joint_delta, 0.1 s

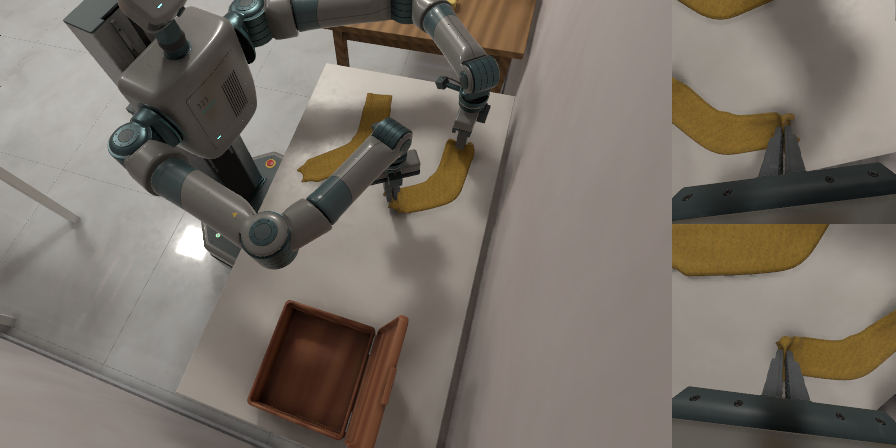R joints 91 10 -86 87 -89 94 -55, 615 36 39, 1 0 -100, 75 66 0, 5. L joints 92 37 -86 78 90 -95 48, 711 272 44, 0 0 -100, -10 99 0, 4. Torso joints 529. Base. Camera 858 -447 1042, -30 31 -90, 85 51 -11

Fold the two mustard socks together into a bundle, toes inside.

R516500511515517515516501 L517511510528513477517502 B500500500
